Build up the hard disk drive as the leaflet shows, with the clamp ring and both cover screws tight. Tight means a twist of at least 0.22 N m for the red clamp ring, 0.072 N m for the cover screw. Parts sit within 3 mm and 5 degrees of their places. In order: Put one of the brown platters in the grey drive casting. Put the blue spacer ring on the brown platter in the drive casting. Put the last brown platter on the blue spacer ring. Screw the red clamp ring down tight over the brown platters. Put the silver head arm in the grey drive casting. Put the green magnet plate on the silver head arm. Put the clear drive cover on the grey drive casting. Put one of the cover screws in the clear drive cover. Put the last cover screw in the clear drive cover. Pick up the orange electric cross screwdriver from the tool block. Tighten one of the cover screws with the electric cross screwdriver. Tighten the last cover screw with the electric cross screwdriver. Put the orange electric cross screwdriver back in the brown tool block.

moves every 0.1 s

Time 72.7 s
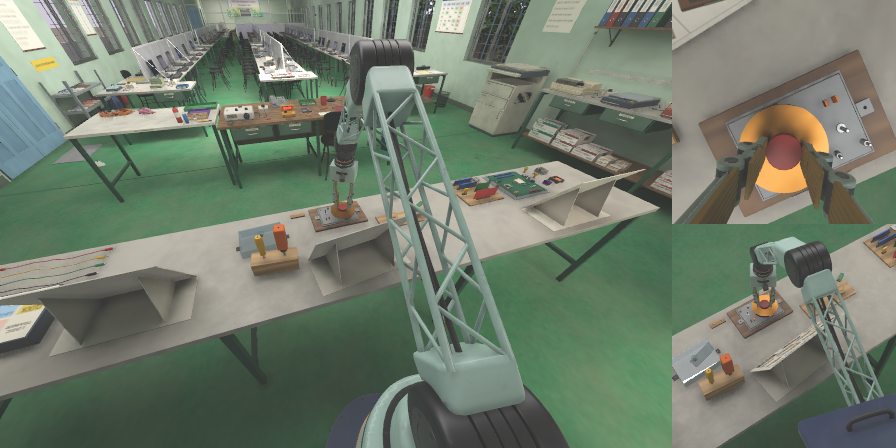C543 R507683487498600498405499531049e520524397

R500500500500537500500
R500500500500541500500
R500500500500541500500
R500500500500541500500
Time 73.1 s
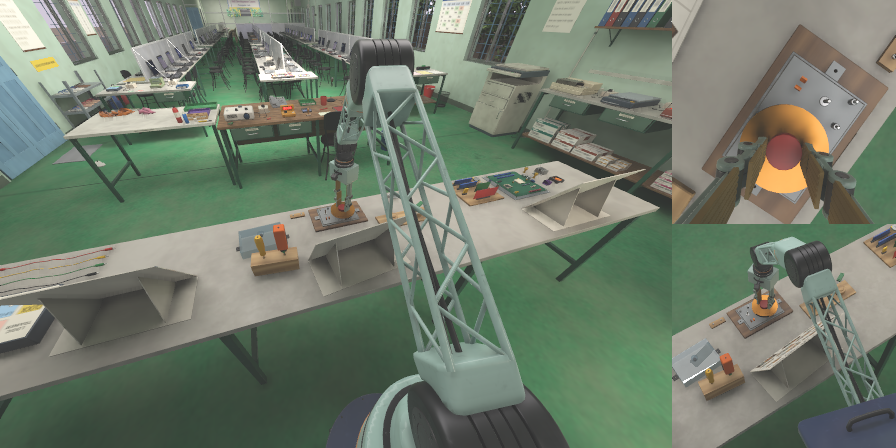C543 R507683487498600499436499577049e520524397

R500500500500542500500
R500500501500542500500
R500500501500542500500
R500500501500541500500
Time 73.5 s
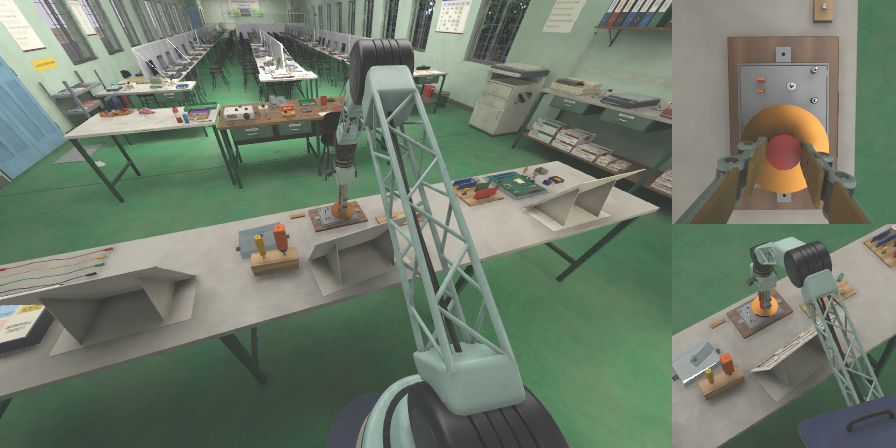C543 R507683486497600501492499600049e520524397

R500500501500541500500
R500500501500541500500
R500500501500542500500
R500500501500542500500
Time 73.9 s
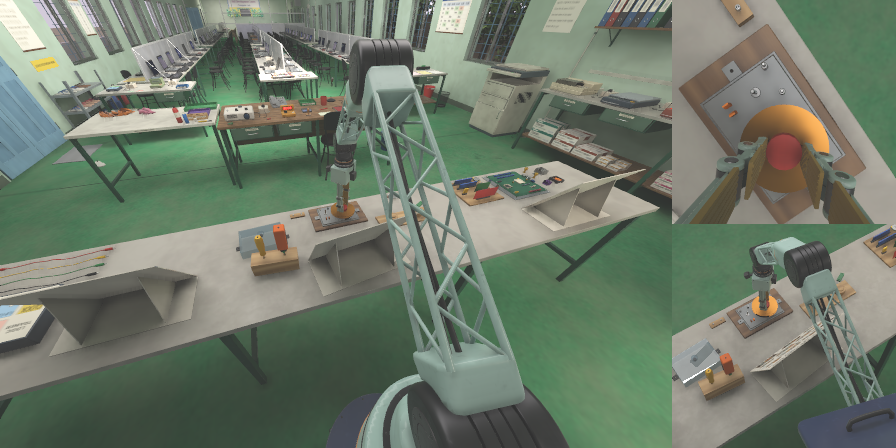C543 R506683486498600502551499586049e520524397

R500500501500542500500
R500500501500541500500
R500500501500541501500
R500500501500541501500
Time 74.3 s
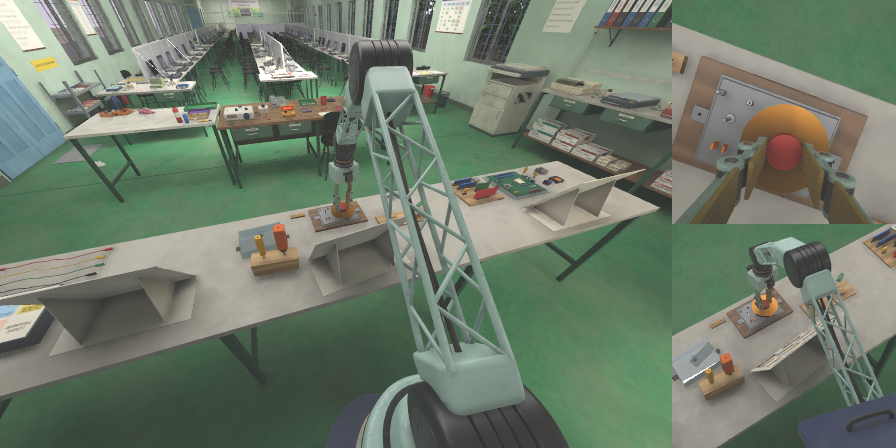C543 R506683486500600502591499542049e520524397

R500500501500542500500
R500500501500542500500
R500500501501542500500
R500500501501541500500
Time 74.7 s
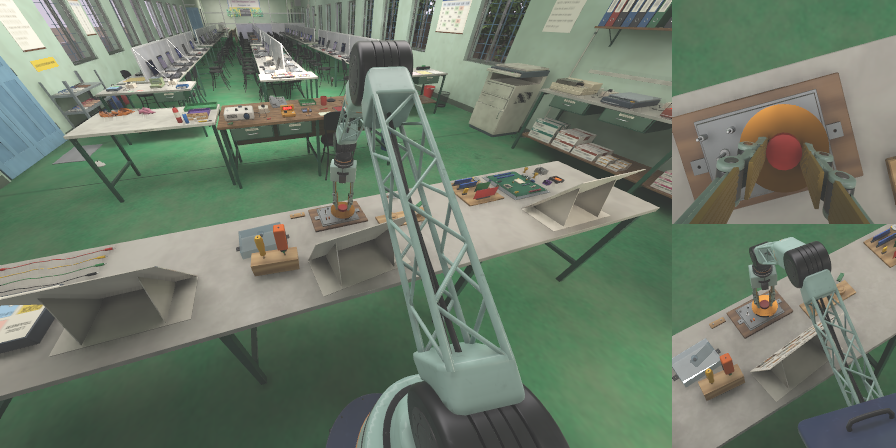C543 R505683487501600502598499482049e520524398

R500500501500541500500
R501500502500540500500
R501500502501537500500
R501500501501531500500
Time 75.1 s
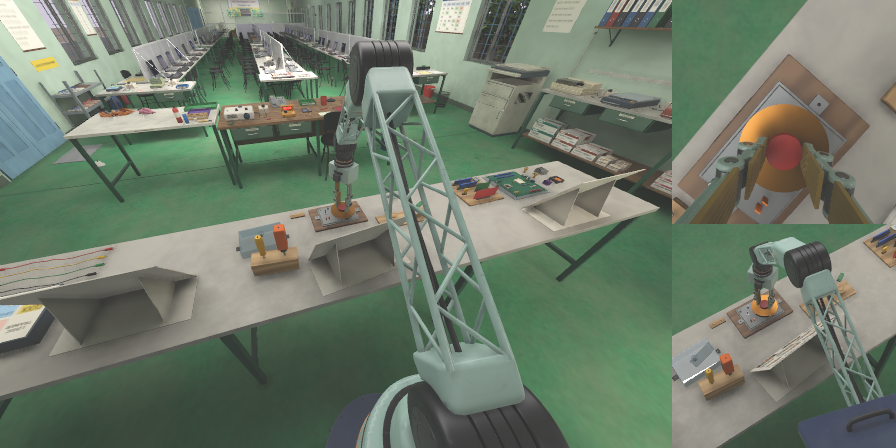C543 R505683487502600501572499431049e520525398

R501500501500523500500
R500500501500518500500
R500500501501516500500
R501500501501516499500
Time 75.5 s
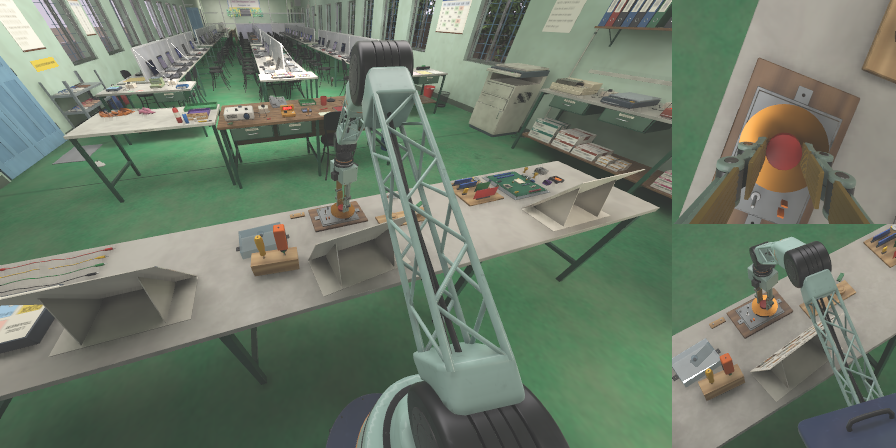C543 R505683488502600500548499413049e520524398

R501500501500516500500
R501500501500516500500
R501500501500516500500
R501500501501516499500
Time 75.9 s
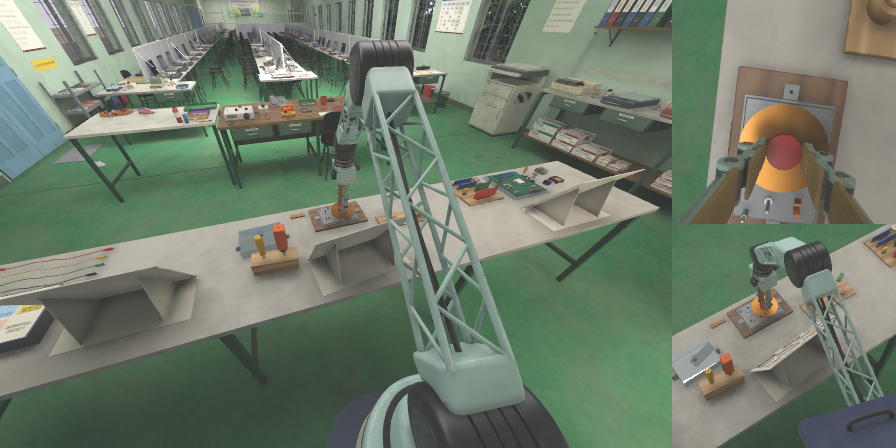C543 R506683488502600500527499404049e520525398

R501500501501516500500
R501500501500517500500
R501500501500517500500
R500500501500515500500
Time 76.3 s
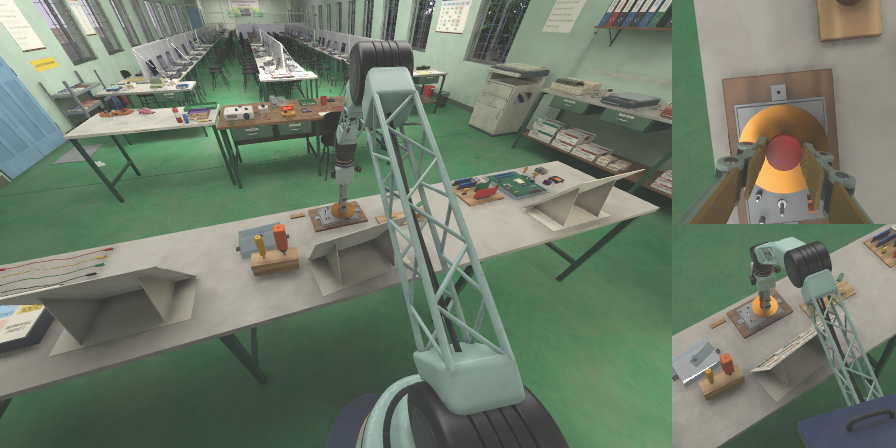C543 R506683488502600499503499400049e520525398

R500500500501510500500
R500500500500498500500
hold
hold
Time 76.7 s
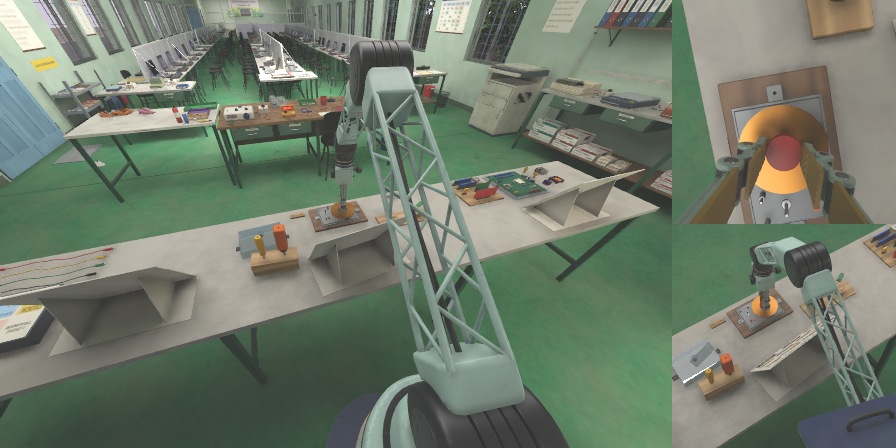C543 R506683488502600499499499400049e520525397

hold
hold
R500500500500499500514
R500500500500499500513
hold
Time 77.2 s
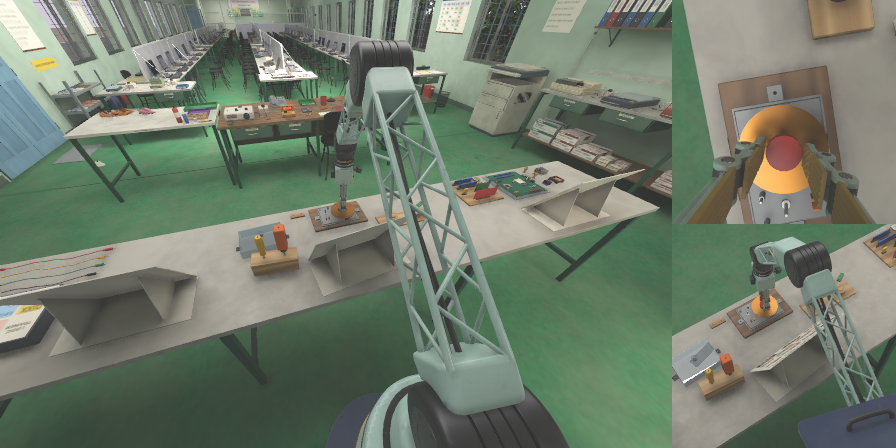C543 R506683488502600499500499400060e520525398

hold
hold
hold
R500498500500499500500
R501492500500497500500
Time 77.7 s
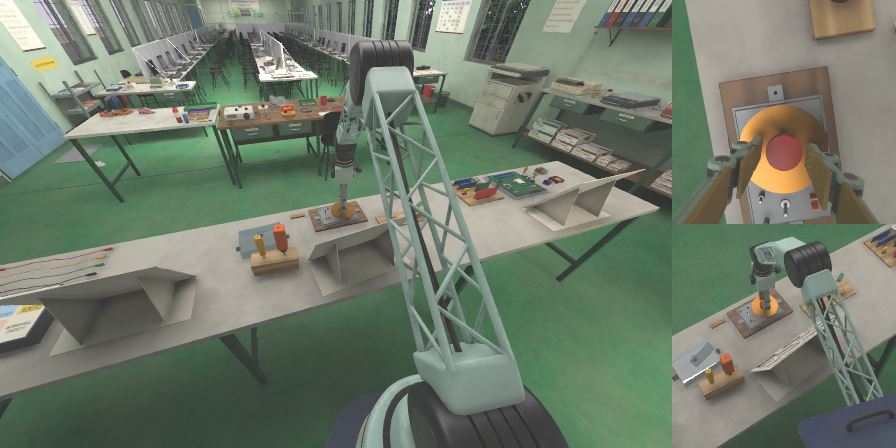C543 R506683488502600499501499400062e520524397

R503485501500493500500
R513480507500483500500
R524482515500472500500
R533490520499465500500
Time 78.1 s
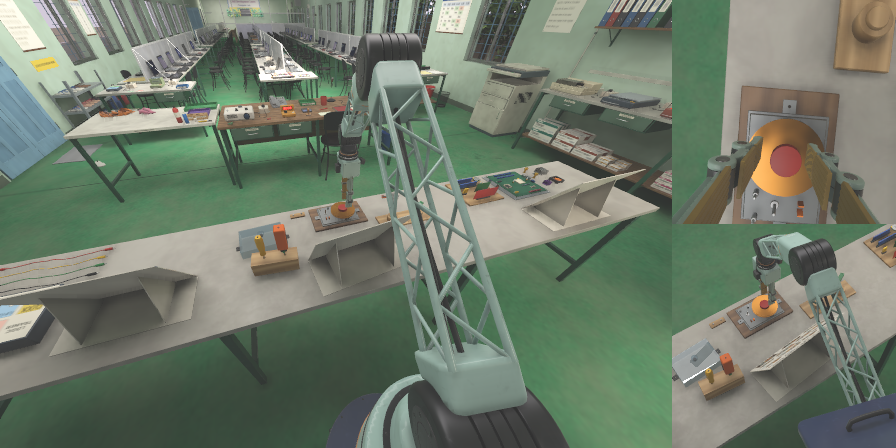C543 R513675492503600500530499405062e523522396

R536498522499463500500
R534504521500462500500
R532505519501462500500
R530504518501462500500
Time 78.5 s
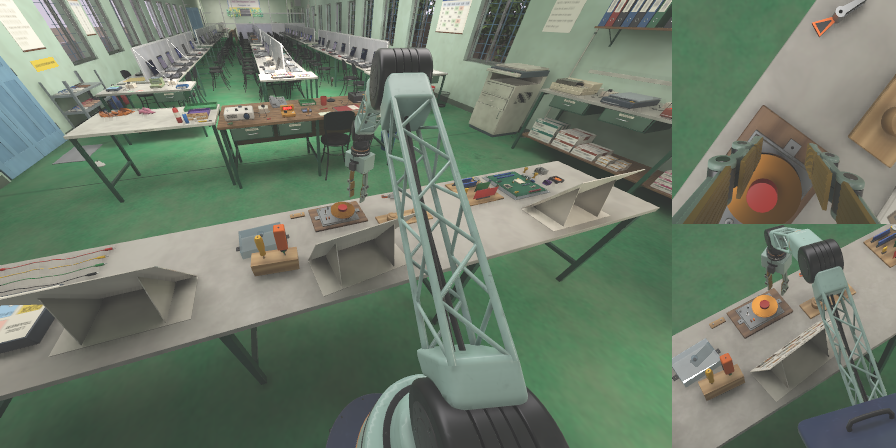C543 R526676499502600501576499435062e532528401

R530504517501461499500
R529502516501461499500
R529502515501462499500
R528504516501462500500
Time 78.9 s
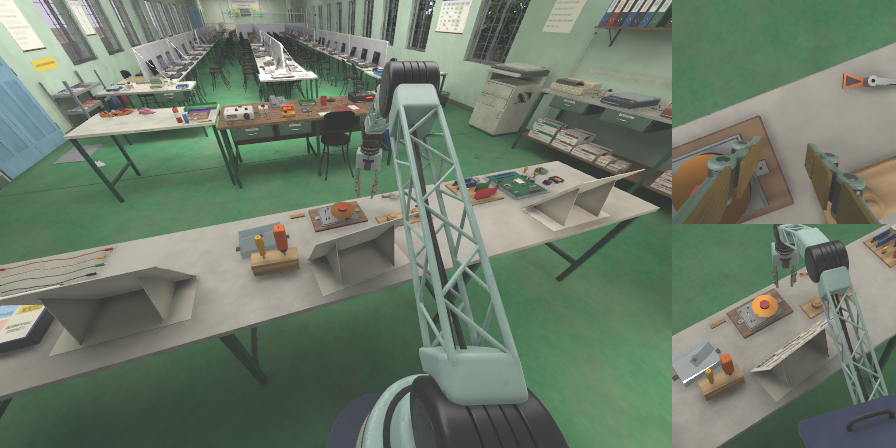C543 R538677505501600501599499486062e539534404

R529503516501462500500
R529502516501462500500
R529502516501462499500
R530503517501461499500
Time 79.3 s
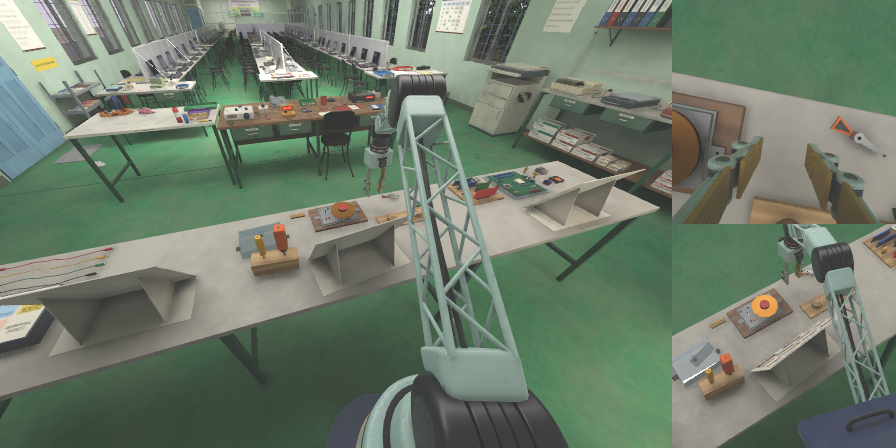C543 R551678511500600502591500541062e546541407

R530503517501461500500
R531504517501462500500
R532504518501462500500
R533505519502462499500
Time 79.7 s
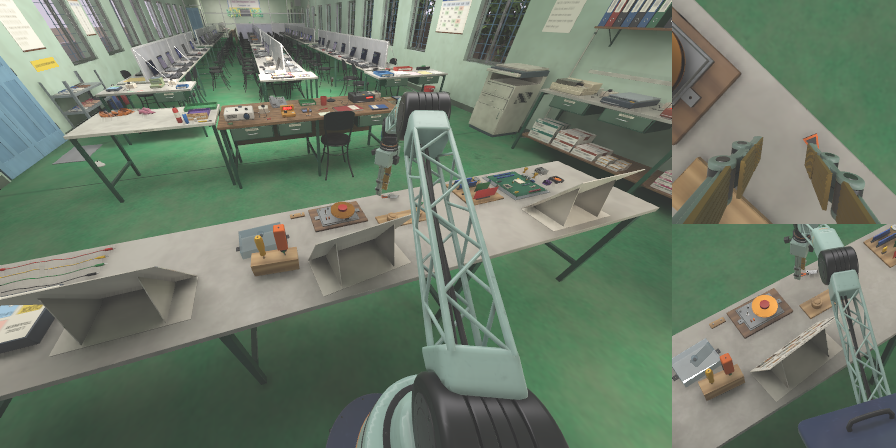C543 R565679518498600501554500584062e554551410

R535507520502464499500
R533507519501468500500
R529510517501474500500
R519512511501483499500
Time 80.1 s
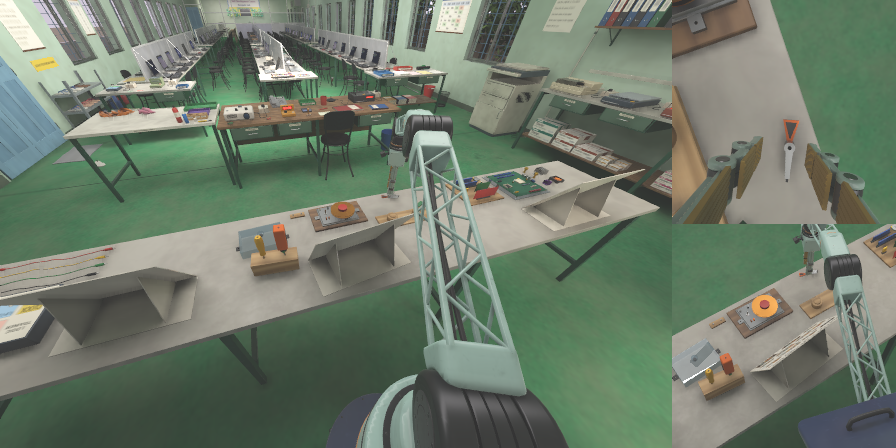C543 R578683525497600500514500599062e562566413

R508510506501492499500
R501506503
R501504501501500499500
R500500500
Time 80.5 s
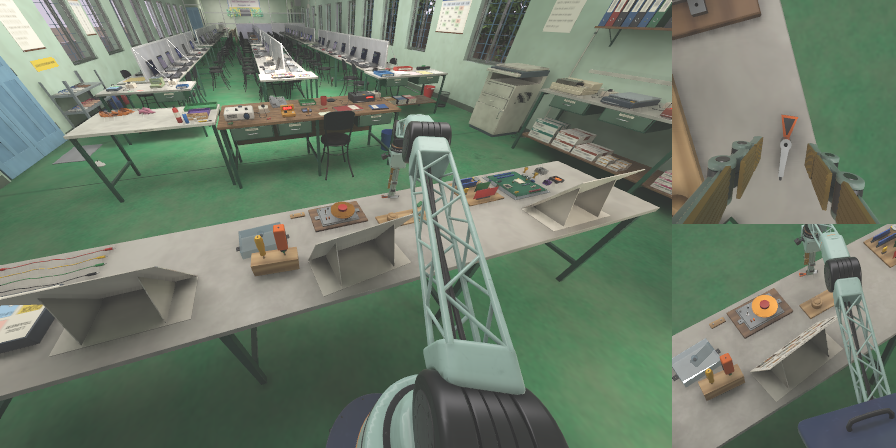C543 R579685526498600501510499600062e563571414

R500500500501500500500
hold
R500500500
R499500500500500500472
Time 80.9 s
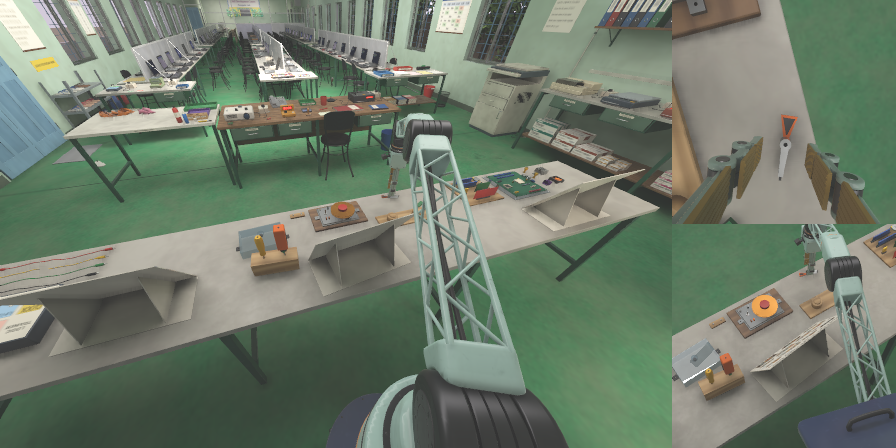C543 R579685526498600501510499600062e563569414

R499505501
R498511502500501500500
R498519502
R498522501500501500500
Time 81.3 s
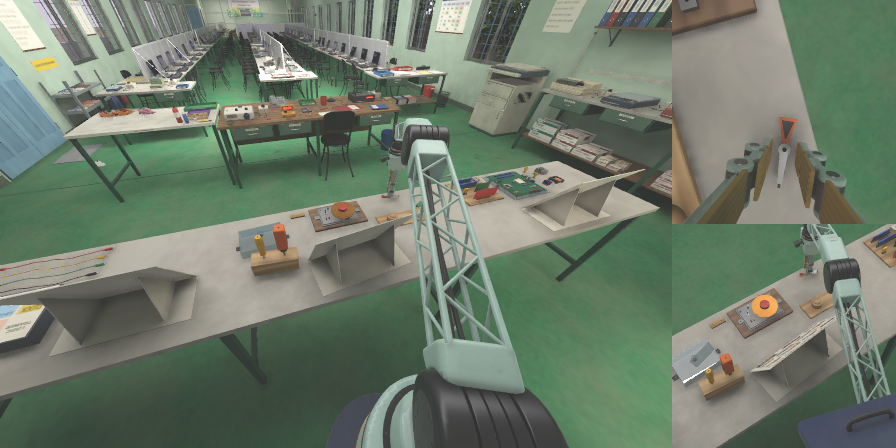C543 R579690527498600501511499599034e563573415

R500518501
R500511501
R500505501
R500502500500500500500
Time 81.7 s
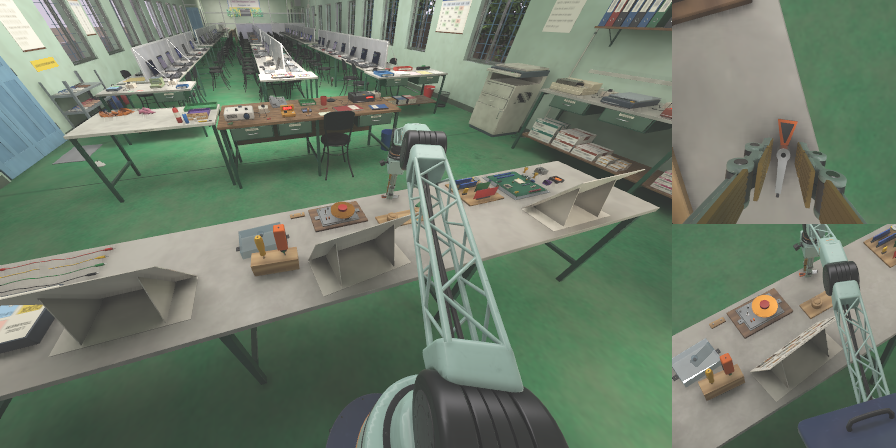C543 R578695527498600501511499599034e563578415

hold
hold
R500500500500500500466
hold
hold
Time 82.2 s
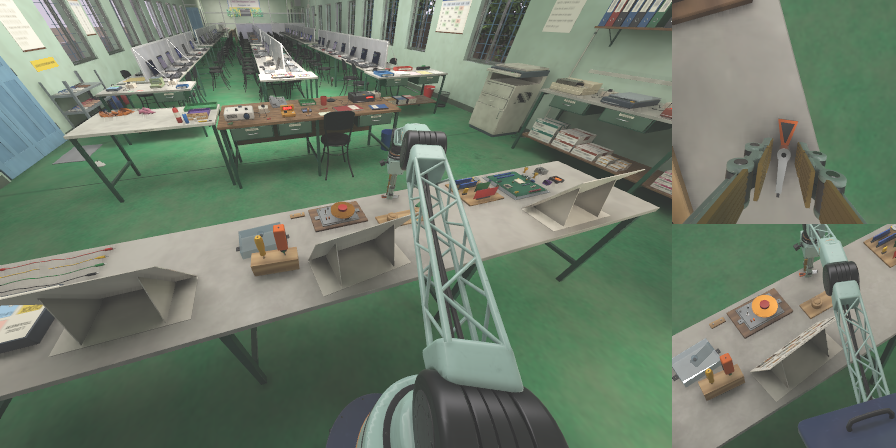C543 R579695527498600501511499599034e563578415

hold
hold
hold
R500499500
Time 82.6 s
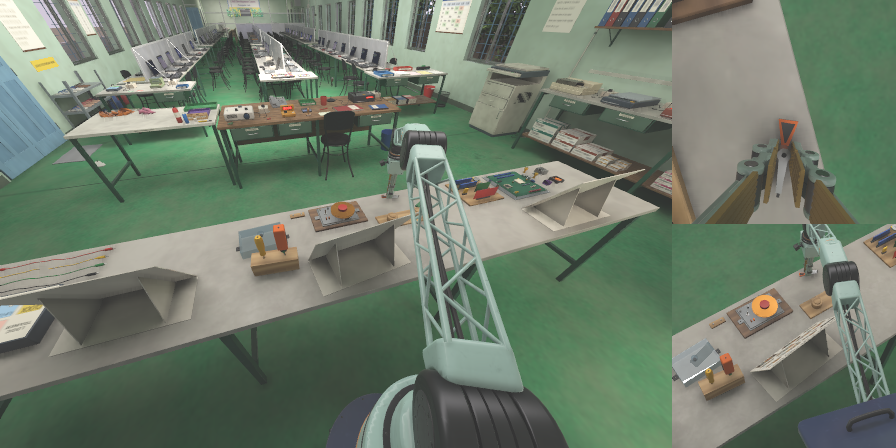C543 R579695527498600501511499599017e563578415

R498493500500501500500
R494486498500502500500
R481480491500506500500
R468480484500509500500
